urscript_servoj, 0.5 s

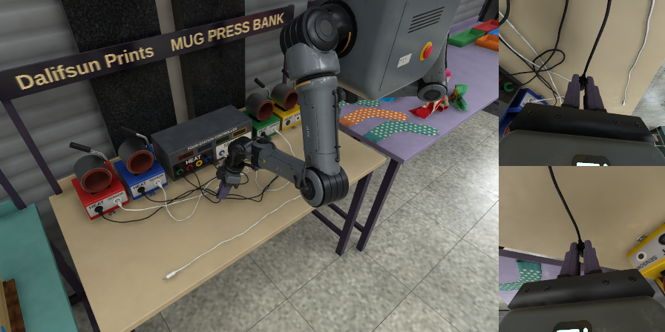R joints -15 30 -29 109 -16 -82 110, 299 -242 890, 14 -22 -97, 84 54 0, 13. L joints -36 13 -3 114 34 -69 44, 235 389 899, 14 33 -94, -91 41 1, 13. Torso joints 638. Base. Camera -450 789 1730, 59 -46 -66, -61 -79 0
servoj([-0.2592, 0.5239, -0.5038, 1.9076, -0.2842, -1.4239, 1.9278]) # right
rq_move(220) # right
servoj([-0.6370, 0.2250, -0.0493, 1.9953, 0.5865, -1.1992, 0.7640]) # left
rq_move(219) # left
set_torso([0.638])
set_base([0.000, 0.000, 0.0000])

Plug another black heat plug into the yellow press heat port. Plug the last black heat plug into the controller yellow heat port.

servoj([-0.1576, 0.5086, -0.5340, 1.8525, -0.4462, -1.3627, 1.8072]) # right
rq_move(255) # right
servoj([-0.5592, 0.1951, 0.0046, 1.9740, 0.3152, -1.1794, 0.6424]) # left
rq_move(255) # left
set_base([0.000, 0.000, -0.0003])
